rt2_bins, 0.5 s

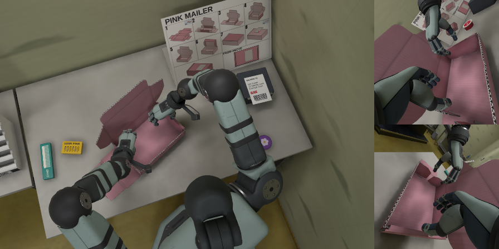R 463 -178 901, 0 -1 -100, 37 93 -1, 46, tips 13 10 104, 18 68 105, 4 69 105, -11 69 102. L 462 -34 905, 9 -8 -99, -74 66 -12, 45, tips 13 -11 105, 18 -69 106, 3 -68 105, -10 -69 102. Base. Camera 75 55 2143, 24 -22 -95, -66 -75 0

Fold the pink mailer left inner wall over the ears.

0 129 155 103 128 128 85 109 128 128 128 128 128 128 128 128 128 128 128 128 130 168 136 111 108 146 114 128 128 128 128 128 128 128 128 128 128 128 128 128 128 128
